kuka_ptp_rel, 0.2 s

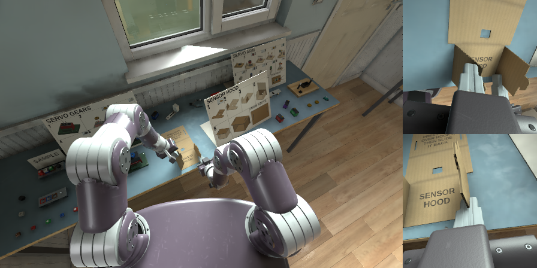R joints -21 66 77 39 -3 -58 0, 453 -32 20, 76 33 -56, 39 -92 0, 2. L joints -2 51 50 66 82 20 -55, 463 98 74, 16 -34 -93, 36 -86 37, 0. Torso joints 838. Base. Camera 11 -4 941, 55 -4 -84, -7 -100 0

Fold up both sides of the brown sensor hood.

R: GRIP(0.3)
L: PTP_REL {A1 -2.85, A2 1.24, A3 -12.22, A4 11.73, A5 -11.21, A6 -5.39, A7 13.35}
L: GRIP(0.2)
